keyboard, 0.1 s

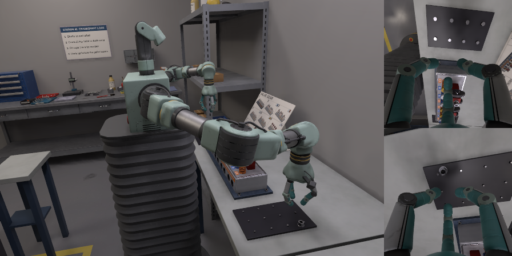R 324 535 703, 0 100 0, -87 0 49, 30, tips 0 -23 147, 20 12 147, -20 12 146. L 86 403 1451, 0 100 0, 71 0 71, 38, tips 0 27 147, 24 -14 147, -23 -13 147. Base. Camera 625, -2 34 94, 100 6 0

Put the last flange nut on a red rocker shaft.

R> d4 f7 s7 q3
